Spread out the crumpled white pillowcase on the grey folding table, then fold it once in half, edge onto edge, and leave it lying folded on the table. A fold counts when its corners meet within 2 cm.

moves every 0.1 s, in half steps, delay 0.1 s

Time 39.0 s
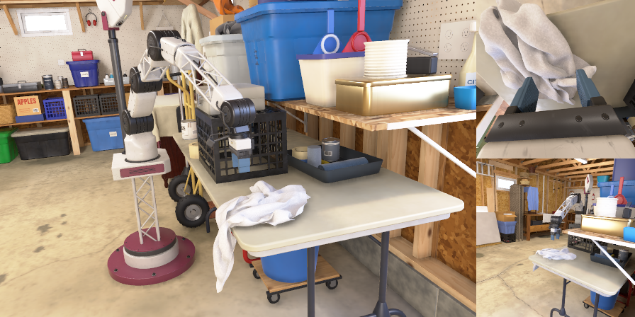C515 R496599564500600500472500596066e419488685

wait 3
R497498499
hold
hold
R500500500
hold
R494502495
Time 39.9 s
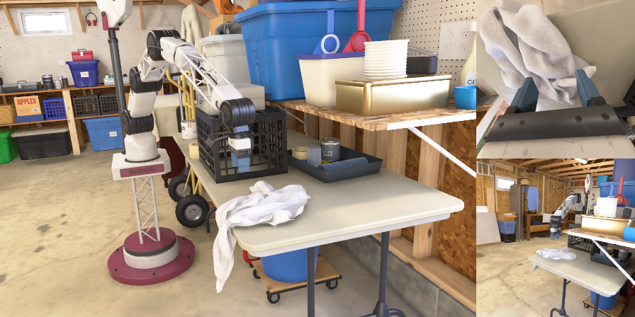C515 R496598564500600500472500596066e418487685

R479504488501500496500
R463506476504500492500
R446506462503500489500
R433510454504500486500
R426510452504500486500
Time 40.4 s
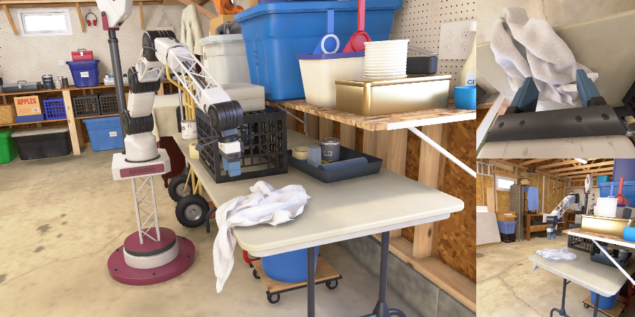C515 R485600556508600502472500596066e411488681

R428516451504500486500
R432520450504500486500
R436530449504500486500
R442540447504500486500
R448548447503500489500e472536452
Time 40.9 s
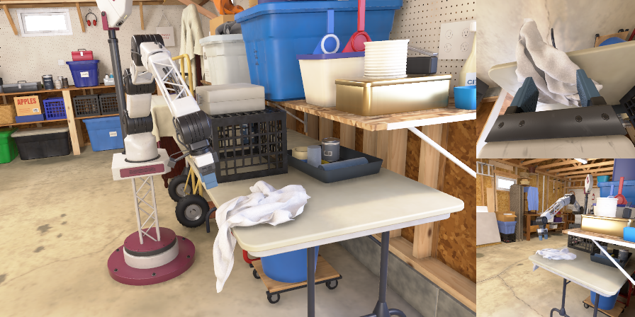C515 R467607543521598506472500596066e400494671

R450550448503500489500
R452552448503500489500
R453554450503500489500
R458546454503500489500
R466536465503500491500
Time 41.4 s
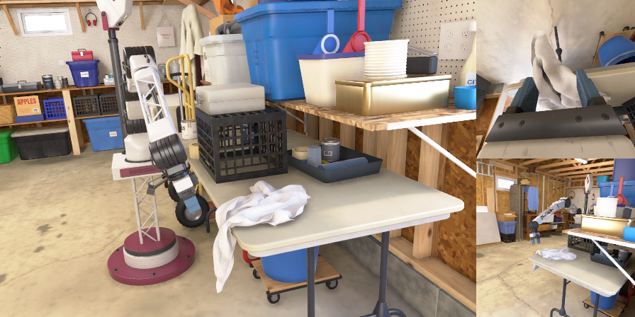C515 R454620529531595509472500596066e393507659

R478524476
R490510488
hold
hold
R500500500
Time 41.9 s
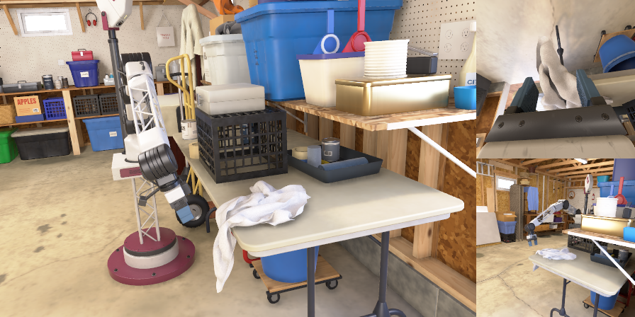C515 R451624526532594510472500596066e391510656

hold
hold
R503500501
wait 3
R499522498501500497500
R498544494501500496500
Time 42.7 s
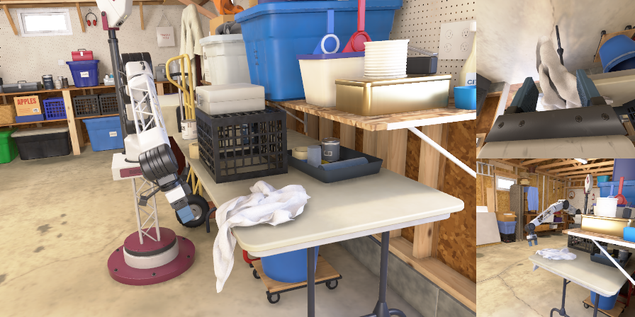C515 R451625526533594510472500596066e392511656

R497570490501500496500
R496582489502500493500
R495596491504502492500
R496592487501502491500
R498592486501500491500
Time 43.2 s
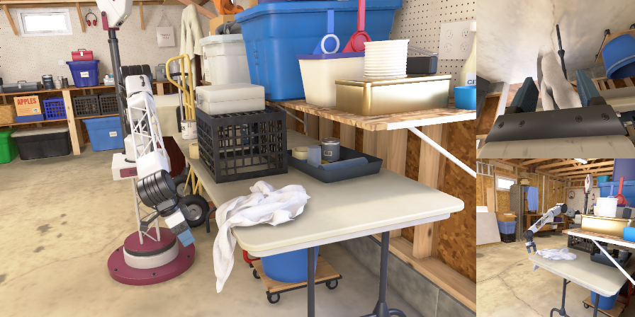C515 R450644524538592512472499596066e391523650

R496594487502500493500
R496590487500500494500
R496588487500500494500
R497572490502500493500
R498552494
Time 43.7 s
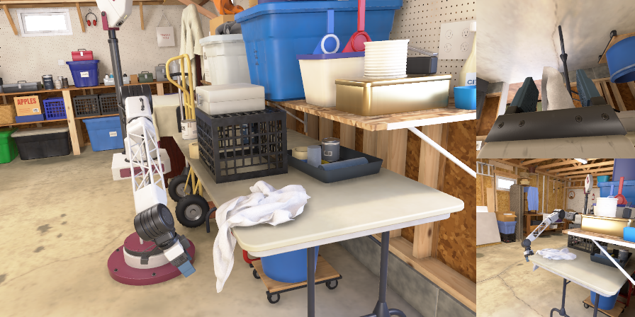C515 R449670520544589513472500596066e390546642

R501524496
hold
R500498500
hold
hold
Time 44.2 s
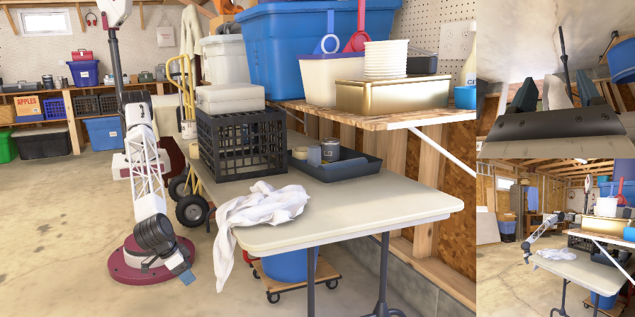C515 R449674519545588513472500596066e390548641

hold
R500500500506504498500
R502502499512510498500
R501506497518514497500
R501506497522518495500
R499508498524520497500
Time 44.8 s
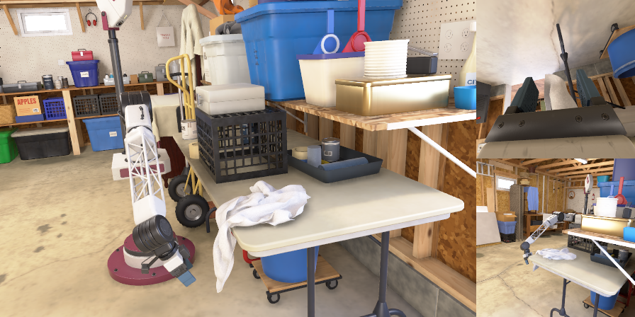C515 R449674519547587517478493597066e390551640

R501506497526520496500
R501510497526520496500
R501508497524520497500
R503504495524520495500
R501506497525520494500
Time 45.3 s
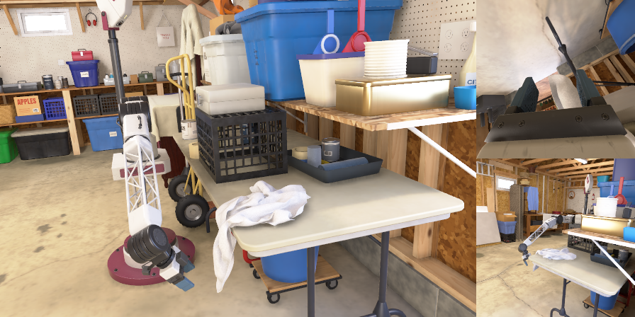C515 R450676518555579528498468595066e388562637

R503508497526520496500
R503504497526520496500
R503506497526520496500
R503506497524520495500
R501508497524520495500
